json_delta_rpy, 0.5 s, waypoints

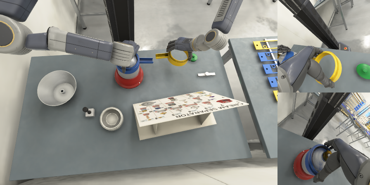R 277 -79 179, -1 -1 -100, -87 50 0, 96, tips 15 -23 118, 22 108 123, 4 109 124, -13 105 122, -28 100 104. L 297 211 113, 1 0 -100, 86 50 1, 96, tips 16 19 120, 21 -107 124, 4 -105 125, -13 -103 122, -28 -99 105. Base. Camera 655 -171 791, -30 13 -94, 34 94 2

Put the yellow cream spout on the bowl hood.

{"right": {"position": {"x": 40.9, "y": -30.7, "z": 65.3}, "rotation": {"roll": 0.0, "pitch": -0.1, "yaw": -12.0}, "thumb": {"thumb_x": 1.2, "thumb_y": -12.6, "thumb_z": -10.2}, "index": {"index_x": -0.1, "index_y": 21.7, "index_z": -15.6}, "middle": {"middle_x": 0.0, "middle_y": 21.0, "middle_z": -15.4}, "ring": {"ring_x": 0.0, "ring_y": 23.0, "ring_z": -15.5}, "little": {"little_x": -2.9, "little_y": 24.4, "little_z": -20.8}}, "left": {"position": {"x": -5.0, "y": -58.3, "z": 106.8}, "rotation": {"roll": 0.0, "pitch": 0.8, "yaw": 0.0}, "thumb": {"thumb_x": -2.4, "thumb_y": -19.2, "thumb_z": 4.1}, "index": {"index_x": -1.1, "index_y": 17.6, "index_z": 4.7}, "middle": {"middle_x": 0.4, "middle_y": 9.1, "middle_z": 1.0}, "ring": {"ring_x": 0.5, "ring_y": 3.4, "ring_z": 0.6}, "little": {"little_x": 0.1, "little_y": 0.0, "little_z": 0.4}}, "base": {"forward": -0.1, "left": 0.2, "turn_left": 0.0}}
